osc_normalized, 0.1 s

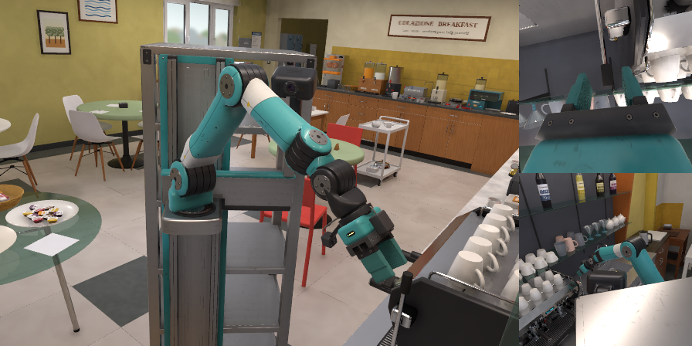R 720 277 379, 50 51 -70, -71 71 0, 49. Camera 1332 -46 761, -94 11 -32, 10 99 6

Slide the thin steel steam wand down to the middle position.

[-0.074, -0.080, 0.061, 0.000, 0.000, 0.000, -0.72]
